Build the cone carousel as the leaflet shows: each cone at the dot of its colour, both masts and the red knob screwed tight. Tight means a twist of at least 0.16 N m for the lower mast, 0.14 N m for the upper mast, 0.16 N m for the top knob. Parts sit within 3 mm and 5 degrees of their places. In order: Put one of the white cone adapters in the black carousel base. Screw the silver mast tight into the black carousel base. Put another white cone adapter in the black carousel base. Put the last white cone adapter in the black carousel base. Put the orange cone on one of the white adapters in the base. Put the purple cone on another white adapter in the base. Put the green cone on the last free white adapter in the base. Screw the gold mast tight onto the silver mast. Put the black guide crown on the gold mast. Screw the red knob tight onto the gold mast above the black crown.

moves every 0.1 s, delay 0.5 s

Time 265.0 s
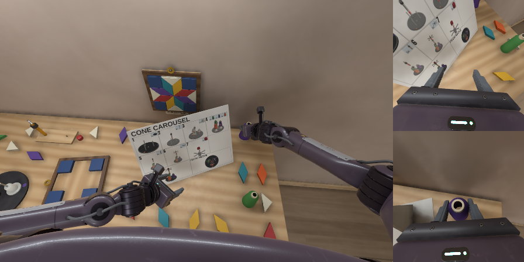C555 R556685385487573567598500519044e596595279 L479671310541578548576500435072e379591255

L556498494500509499500
L555500494500508499500
L554501493501508499500
L552505490501508499500e544513509
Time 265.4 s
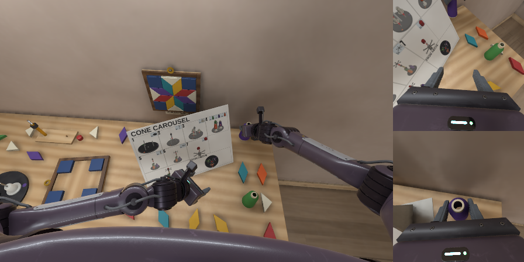C555 R556685385487573567598500519044e596595279 L504670311547577543567500426072e394606262

L549510487500508499500e543510506
L539513485500507499500e535506504
L524515485500506499500e522503501
L510513488500504499500
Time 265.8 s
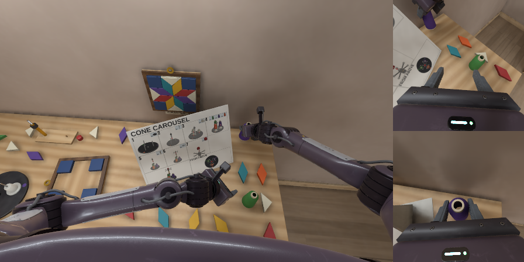C555 R556685385487573567598500519044e596595279 L529669309553576537557500418072e412616269

L502507494
hold
hold
hold
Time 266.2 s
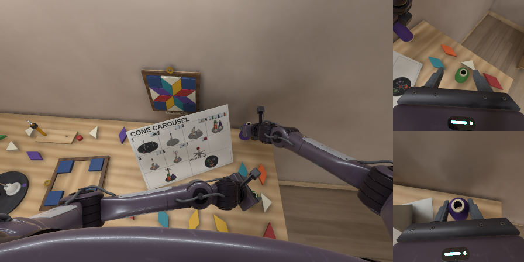C555 R556685385487573567598500519044e596595279 L550673304558576531547500412072e430620272

hold
hold
L497499499
hold
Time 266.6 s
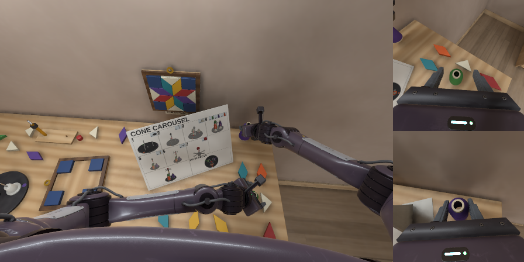C555 R556685385487573567598500519044e596595279 L554677302560575528544499410072e433620272

hold
hold
L502513501501500500500
L504526503
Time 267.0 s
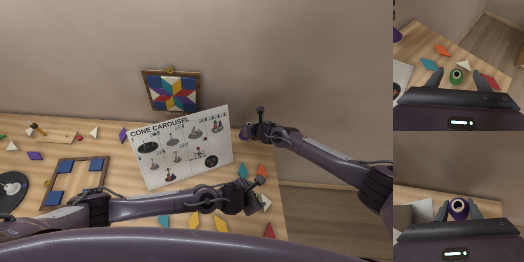C555 R556685385487573567598500519044e596595279 L553677302560575528544499410072e432620272

L504530503
L504528503
L503523501
L502515500
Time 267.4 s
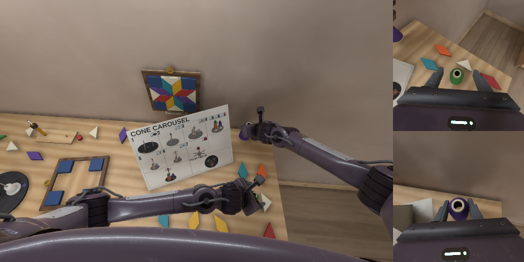C555 R556685385487573567598500519044e596595279 L553677302560575528544499410072e432620272

L500507499
L499502499
hold
L499499499500500500460
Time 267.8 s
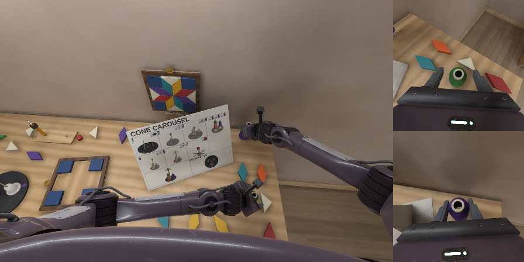C555 R556685385487573567598500519044e596595279 L555690303559575529544500410072e437621272

L499499499500500500460
L499499499500500500460
L499499500500500500460
L499499500500500499460
